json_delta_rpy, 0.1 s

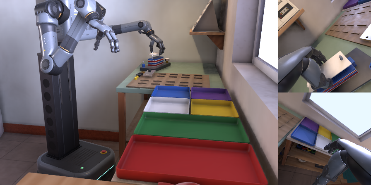R 453 -247 1042, 0 0 -100, 100 0 0, 96, tips 17 -13 122, 29 106 123, 6 107 125, -18 107 121. L 342 555 920, 0 1 -100, -100 1 0, 51, tips 17 -12 124, 27 -80 125, 6 -80 125, -13 -42 57. Base. Camera 1195 -1297 1198, -46 85 -28, 88 47 0

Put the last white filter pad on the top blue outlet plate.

{"left": {"position": {"x": 0.0, "y": -0.2, "z": -7.3}, "rotation": {"roll": -0.1, "pitch": 0.0, "yaw": 0.5}, "grip": 0.38}}
